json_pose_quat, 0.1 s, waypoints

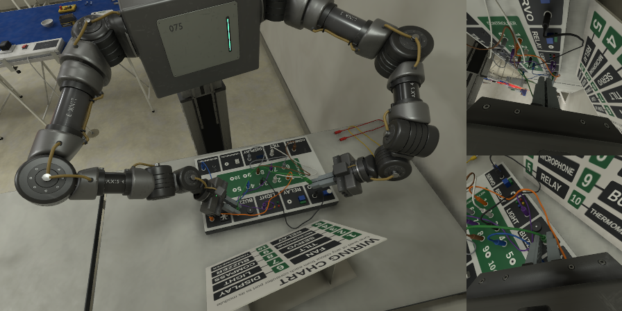R 475 -55 81, 37 58 -73, 84 -54 0, 11. L 525 186 167, -34 -69 -64, 90 -44 0, 2. Base. Camera 774 -129 831, -55 15 -82, 36 93 -6
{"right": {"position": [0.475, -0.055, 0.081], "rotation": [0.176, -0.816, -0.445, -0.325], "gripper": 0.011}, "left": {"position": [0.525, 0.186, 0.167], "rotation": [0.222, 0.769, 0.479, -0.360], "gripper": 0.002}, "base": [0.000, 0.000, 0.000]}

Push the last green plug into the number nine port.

{"right": {"position": [0.474, -0.055, 0.067], "gripper": 0.000}, "left": {"position": [0.524, 0.186, 0.168], "rotation": [0.219, 0.771, 0.481, -0.356], "gripper": 0.000}, "base": [0.000, 0.000, 0.001]}
